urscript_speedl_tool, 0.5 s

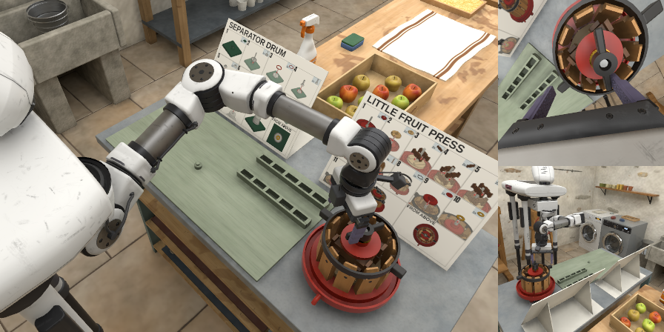R 225 732 486, 0 100 1, 26 1 -97, 102. Base. Camera 931, 1 75 66, 100 -2 0

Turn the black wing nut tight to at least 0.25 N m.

speedl(in_tool([0.055, -0.029, 0.003, 0.00, 0.00, -1.17]), a=5)
rq_move(19)
set_base([0.000, 0.000, 0.000])
